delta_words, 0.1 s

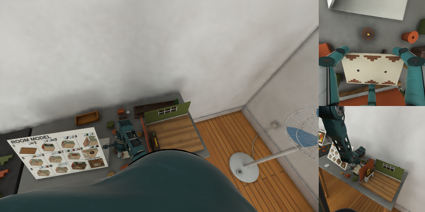R -221 865 268, -10 98 18, 27 -14 95, 125, tips 0 -70 154, 56 32 154, -66 38 152. Base. Camera 922, 0 83 55, 100 0 0

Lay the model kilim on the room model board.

R right 3 up 47 tipaway 5 cw 5 tipleft 3 close 15t500505501i491495501m518489503 B500500500
